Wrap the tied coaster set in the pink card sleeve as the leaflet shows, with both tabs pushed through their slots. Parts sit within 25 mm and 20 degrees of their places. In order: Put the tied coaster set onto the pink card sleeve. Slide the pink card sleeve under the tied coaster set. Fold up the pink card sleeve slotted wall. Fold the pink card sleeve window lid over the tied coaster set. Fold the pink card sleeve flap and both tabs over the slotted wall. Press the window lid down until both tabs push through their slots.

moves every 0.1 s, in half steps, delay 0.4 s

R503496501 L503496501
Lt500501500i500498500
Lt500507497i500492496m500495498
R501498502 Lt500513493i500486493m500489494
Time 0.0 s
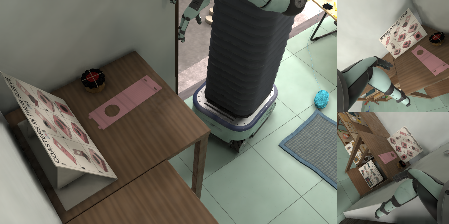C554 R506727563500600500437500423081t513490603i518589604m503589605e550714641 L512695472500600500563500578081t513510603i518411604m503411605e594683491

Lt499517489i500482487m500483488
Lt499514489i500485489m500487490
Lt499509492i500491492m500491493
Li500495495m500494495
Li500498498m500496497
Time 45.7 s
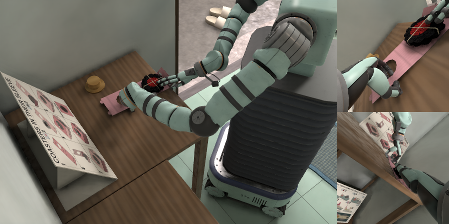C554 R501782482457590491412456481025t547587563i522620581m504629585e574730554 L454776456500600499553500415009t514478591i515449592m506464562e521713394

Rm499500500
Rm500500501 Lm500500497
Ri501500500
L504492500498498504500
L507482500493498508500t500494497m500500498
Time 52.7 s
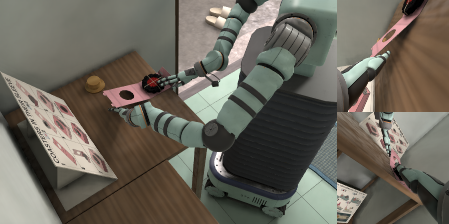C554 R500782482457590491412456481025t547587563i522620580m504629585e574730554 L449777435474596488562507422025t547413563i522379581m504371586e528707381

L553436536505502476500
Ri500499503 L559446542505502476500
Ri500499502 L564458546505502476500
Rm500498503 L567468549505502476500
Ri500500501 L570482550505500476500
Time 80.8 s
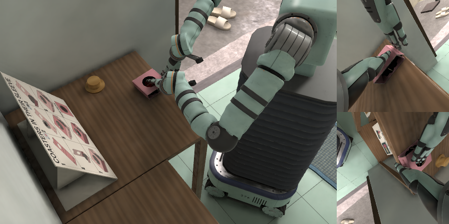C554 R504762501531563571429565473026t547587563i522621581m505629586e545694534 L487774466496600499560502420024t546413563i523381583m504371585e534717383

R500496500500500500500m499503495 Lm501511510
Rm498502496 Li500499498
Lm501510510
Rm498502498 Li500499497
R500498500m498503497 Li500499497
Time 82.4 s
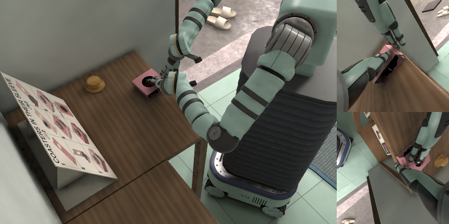C554 R503761500532563571429565474025t547587563i522621581m504628586e545694533 L487774466495600499560502420025t546413563i522379580m504371585e534717383

R499498498m498504494 L502518499501500509500m501511511
L503518498501500509500
R497498499 L502518499500500507500
R497498499m499504495 L502518499499500505500t501501501m501511510
R499498498m499505493 L503516498
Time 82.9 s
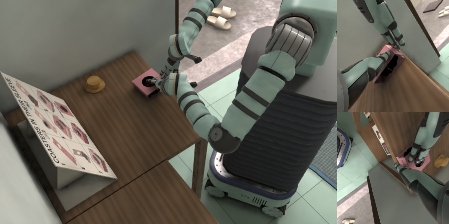C554 R503761500532563571429565474026t547587563i522621581m503629586e545694532 L486775466490600502560507420024t546412562i522380581m504371586e537719382

R499498498 Lm501510509
L501512497492500498500t502502503
hold
Rm500506492
Rm500506491 Lt502503504
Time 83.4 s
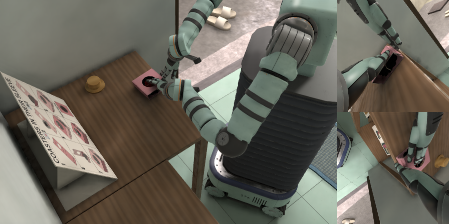C554 R503761500532563571429565474025t547587563i522621581m503628587e545694531 L486777467483598506559515421023t546411560i522380581m503372586e540721382

Rm500506491
R496498498m500506491 L503512498
R495496496m500506490 L503514498495500499500t502504504m502510509
R495496496m500506490 L501516497t502504505i500500501
R494496494m499506489 L501514497493500500500
R493496492m499507488 L502514496t501504506m502510510
R494498494 Lm502510510
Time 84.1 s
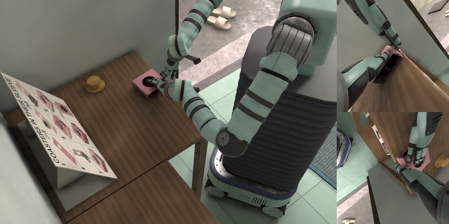C554 R502761499533563571429566474025t547587563i522621581m504627588e545694531 L486777467482598507559516421023t546411560i522380581m503372586e541722382

R494498494m499510485 Lt501504506i501499499m503510509
Rm499511484 Lt501504506m504509508
Ri500501498m499512483 Lt501504507m504508508
Ri500500499m499513482 Li500500499m505508508
Rm500511487 Lt503505507i500501501m506508508
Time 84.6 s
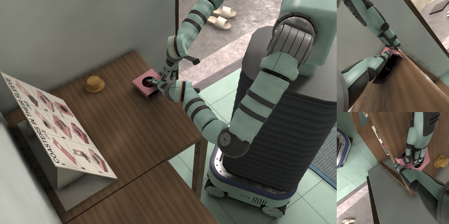C554 R502761499533563571429566475023t547587563i522620582m504624588e546694529 L486777467481598508559518421023t545412561i522379581m502373587e542722382

Rm500510487 Lt505505505m507507507
Rm501509489 Lt504506506m507506506
R504502502494494513500i500500501m501509490 Lt505505505m508506506
R514512513485490527500 Lt506506506i501500499m508506506
R521524516475490537500m501508490 Lt506507507i501500499m509506505
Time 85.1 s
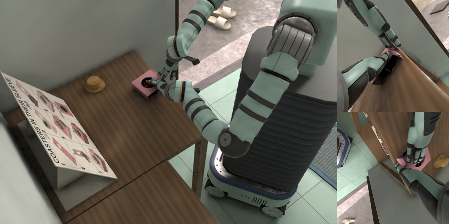C554 R501761499533563571429566475025t547587563i522620581m503627585e546695529 L486777467481598508560518422022t544411562i522380582m500373588e542722382

R525532511467494542500m501507490 Lt506507507i501499498m509506505
R523534503461498541500m502507490 Li501499498m509505504
R516534495462500538500 Lt507507506i501499497
R507526492474498527500 Li501499497
R498514489486498512500m504505493 Lt507508506i501499497
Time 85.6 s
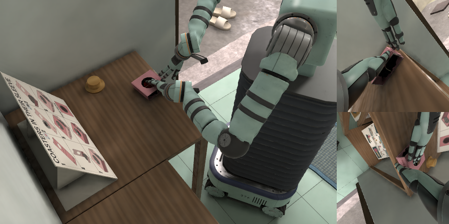C554 R504767501511579560417541462026t547587563i522620582m502631582e547697548 L486777467481598509560518422023t545412562i522380583m502373588e542722382

R494504490m505505494 Lt508508506i501499496
R492500491 Lt507507506i501498495
Rm506505494 Lt508507506i501498494m505504504
R494500494m507505494 Li500498497
R495500496 Lt507507506i500499500m505504504
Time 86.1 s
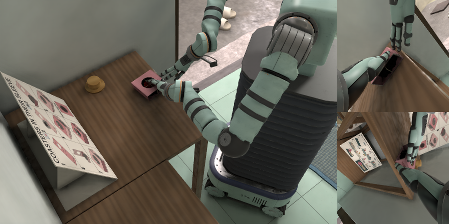C554 R505773499494590543411514457026t547587563i522620582m499630583e552704556 L486777467482598508560518422024t545413562i522380582m505373587e542722382

Rm508506493 Li501500502m504503504
Ri500500499
Rm509506493 Lt509508506i501501502m504503503
Lt510509507m504505505
R501502502m510506493 Li501501501
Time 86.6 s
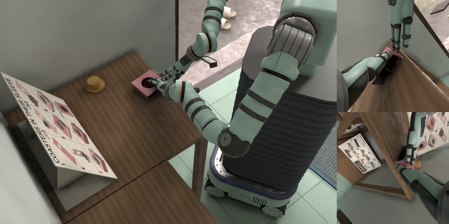C554 R505773499493590542411513457025t547587563i522620582m499628586e552704556 L486777467482598508560518422024t545412562i522378579m505372587e542722382

R506500506m510504495 Li501501501m503502502
R513500511m511504494e499492514 Li500500501
R522498518m510505492e503490521
R526492524m503502497 L502504496481508488500t508509507m502502502
R528488528m495498502 L500488493472514475500t507509507i500500499m501502502
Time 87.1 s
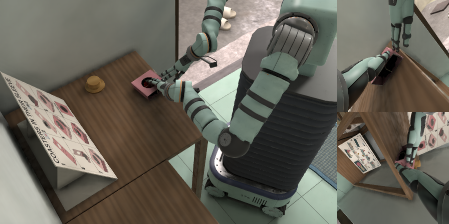C554 R505773500493590542411513457026t547587563i522620581m503630585e552704557 L486777467482598509560518422024t545412562i523380581m505372587e542722382

R527488526m493496505 L494482490472520468500t507508506i500499498
R526486524 L488484486482526464500t504507505
R526482524500500500500 L486484487491524468500t500501501i500500499m502505505
R525478523 L490484490494518473500t500496496i500501500m501506507
R524474521m499500501 L495482491493510481500t494492494i500499498
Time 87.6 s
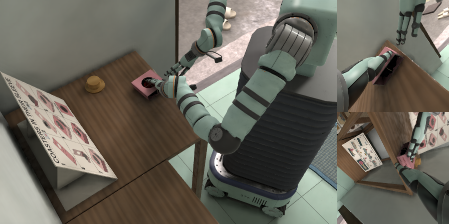C554 R512772505494590543411514456026t547587563i522620581m506630584e554702565 L485774465497600499555501416032t552419567i523379582m505369583e531713382

R525472520 L502478492t495494496
R525474520 L510470490t495496497m499505505
R524474521m500500499e504480523 L516460488497498499500t497498498m499502502
R524472521m500501498 L519458489498494501500m498498498
R524474521 L522462490499492503500m499496496
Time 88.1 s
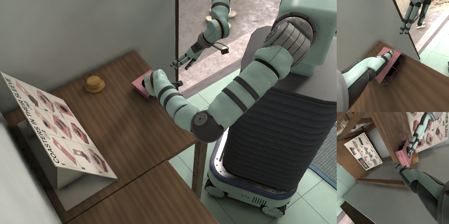C554 R518766511493590542411514456026t547587563i522620581m504630585e556699573 L483769462516599495542489410025t549415564i522381584m506373587e522703383

R515482514m500501498 L518474494m499497497
hold
hold
R503498501
Rm500502497
